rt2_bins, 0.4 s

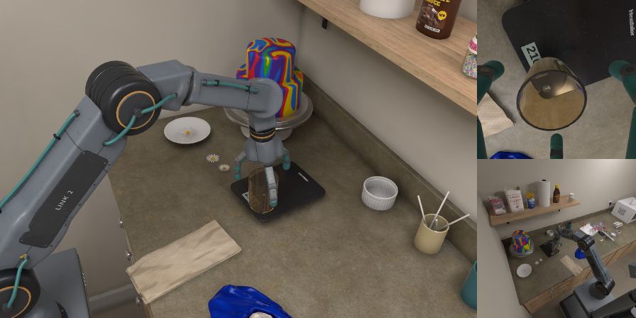R 657 136 105, 12 3 -99, 74 -67 6, 131, tips 0 -73 147, 64 37 147, -63 37 146. Camera 253 -604 844, 32 71 -62, 92 -40 1

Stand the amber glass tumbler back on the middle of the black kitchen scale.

0 128 128 120 128 128 128 21 128 128 128 128 128 128 128 128 128
